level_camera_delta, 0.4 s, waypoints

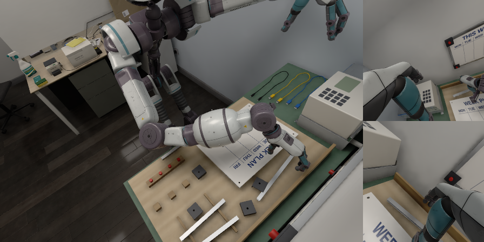R 299 791 405, 1 100 0, 79 -1 -62, 96, tips 21 0 153, 29 117 155, 5 115 154. L 357 371 640, 0 100 0, -78 0 62, 119, tips 22 14 152, 30 -130 154, 6 -130 154. Base. Camera 891, -13 76 64, 98 18 0

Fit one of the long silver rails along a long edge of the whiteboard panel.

R500500500500500500470t500518500i500487500m500482500 L500500500 B500500500
